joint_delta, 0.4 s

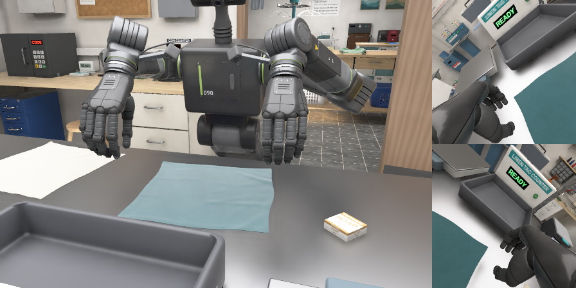R joints 105 2 -71 43 -121 76 -145, 724 -15 122, -1 0 -100, 100 8 -1, 37, tips 15 21 124, 21 73 125, 4 73 125, -12 73 122, -27 75 109. L joints 93 39 -56 80 55 -88 36, 661 269 116, 0 0 -100, -100 -9 0, 36, tips 15 -21 124, 21 -72 125, 4 -72 125, -12 -73 122, -28 -75 109. Torso joints 180. Camera 1257 343 340, -90 -28 -33, -29 96 -1

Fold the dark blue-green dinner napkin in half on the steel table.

R485418431342555392446501t500500500i500500500m500500500r500500500l500500500 L481426478369455584475501t500500500i500500500m500500500r500500500l500500500
